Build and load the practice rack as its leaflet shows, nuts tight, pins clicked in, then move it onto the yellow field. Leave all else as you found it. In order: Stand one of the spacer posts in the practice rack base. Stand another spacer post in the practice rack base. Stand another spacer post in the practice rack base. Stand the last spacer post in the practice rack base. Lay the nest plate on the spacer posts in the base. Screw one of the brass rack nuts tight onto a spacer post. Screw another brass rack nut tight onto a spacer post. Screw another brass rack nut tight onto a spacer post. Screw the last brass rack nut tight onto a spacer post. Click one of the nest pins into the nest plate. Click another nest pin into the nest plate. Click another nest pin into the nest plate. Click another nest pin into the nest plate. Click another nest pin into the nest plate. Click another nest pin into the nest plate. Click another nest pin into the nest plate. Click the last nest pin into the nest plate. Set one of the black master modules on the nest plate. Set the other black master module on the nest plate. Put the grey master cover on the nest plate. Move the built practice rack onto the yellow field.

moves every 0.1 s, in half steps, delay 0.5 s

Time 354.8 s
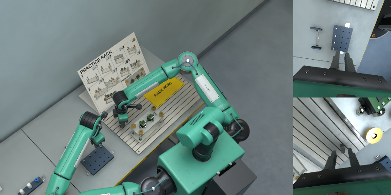C555 R484895483500600500522500403034e564808517 L453861431500600500572500430016e421832348

hold
hold
R501494499
R501476499
R503454500
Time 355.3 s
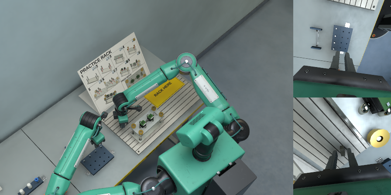C555 R484897483500600500523500403018e563809517 L454861431500600500572500430016e421832348

R503426500
R504406501
R509396502500504500500
R521402503500512500500e531450490
R551426509500530500500
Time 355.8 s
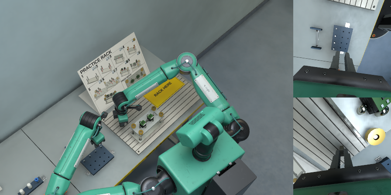C555 R484894483500600500523500403011e563809517 L453861432500600500572500430016e421832348

R583456513500550500500
R601480520500562500500
R606492521500566500500
R606498521500566497500e588464510
R604502519500566497500e588466505
